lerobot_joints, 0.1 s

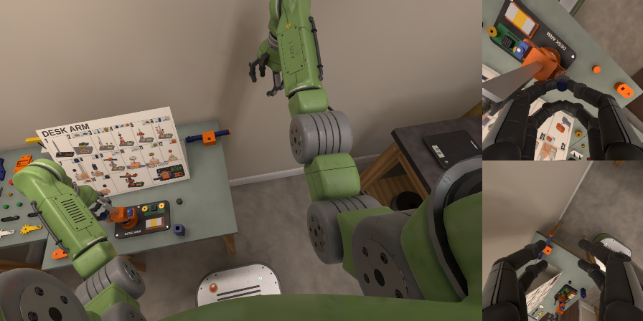R joints 3 26 60 29 135 136 -84, 653 -201 336, 14 9 -99, -84 -52 -16, 49, tips 19 -33 146, 18 32 147, -18 33 147, -18 -34 147. L joints 32 -11 41 75 132 133 48, 410 398 116, 0 -1 -100, -62 78 0, 9, tips 18 11 146, 18 -14 146, -18 -4 143, -18 5 143. Torso joints 832. Base. Camera 98 -13 862, 48 -9 -87, -19 -98 0
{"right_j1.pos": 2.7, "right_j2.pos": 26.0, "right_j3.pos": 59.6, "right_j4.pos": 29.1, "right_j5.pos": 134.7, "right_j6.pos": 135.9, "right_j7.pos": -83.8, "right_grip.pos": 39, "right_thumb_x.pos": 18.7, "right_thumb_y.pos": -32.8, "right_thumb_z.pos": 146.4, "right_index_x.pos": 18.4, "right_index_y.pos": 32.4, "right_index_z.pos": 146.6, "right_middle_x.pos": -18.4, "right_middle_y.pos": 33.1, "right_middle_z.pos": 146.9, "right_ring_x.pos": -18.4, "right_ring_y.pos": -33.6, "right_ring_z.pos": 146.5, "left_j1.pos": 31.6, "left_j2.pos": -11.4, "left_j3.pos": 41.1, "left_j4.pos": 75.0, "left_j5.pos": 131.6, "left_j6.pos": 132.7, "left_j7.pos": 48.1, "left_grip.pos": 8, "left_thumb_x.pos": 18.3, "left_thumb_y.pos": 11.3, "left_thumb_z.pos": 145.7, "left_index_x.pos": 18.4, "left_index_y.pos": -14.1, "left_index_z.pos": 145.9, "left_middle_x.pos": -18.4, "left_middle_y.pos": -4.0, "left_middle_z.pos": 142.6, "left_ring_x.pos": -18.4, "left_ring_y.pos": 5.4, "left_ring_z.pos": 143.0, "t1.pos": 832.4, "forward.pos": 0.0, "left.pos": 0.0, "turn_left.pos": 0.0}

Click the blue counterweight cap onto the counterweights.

{"right_j1.pos": 2.7, "right_j2.pos": 26.4, "right_j3.pos": 59.2, "right_j4.pos": 28.9, "right_j5.pos": 134.8, "right_j6.pos": 135.8, "right_j7.pos": -83.7, "right_grip.pos": 39, "right_thumb_x.pos": 18.8, "right_thumb_y.pos": -32.8, "right_thumb_z.pos": 146.4, "right_index_x.pos": 18.4, "right_index_y.pos": 33.1, "right_index_z.pos": 146.5, "right_middle_x.pos": -18.4, "right_middle_y.pos": 33.4, "right_middle_z.pos": 146.3, "right_ring_x.pos": -18.4, "right_ring_y.pos": -33.3, "right_ring_z.pos": 146.5, "left_j1.pos": 31.5, "left_j2.pos": -10.8, "left_j3.pos": 39.6, "left_j4.pos": 74.9, "left_j5.pos": 132.8, "left_j6.pos": 130.9, "left_j7.pos": 49.4, "left_grip.pos": 0, "left_thumb_x.pos": 18.3, "left_thumb_y.pos": -19.6, "left_thumb_z.pos": 126.5, "left_index_x.pos": 18.4, "left_index_y.pos": 29.9, "left_index_z.pos": 116.1, "left_middle_x.pos": -18.4, "left_middle_y.pos": 28.5, "left_middle_z.pos": 118.0, "left_ring_x.pos": -18.4, "left_ring_y.pos": -28.1, "left_ring_z.pos": 118.5, "t1.pos": 832.1, "forward.pos": 0.0, "left.pos": 0.0, "turn_left.pos": 0.0}
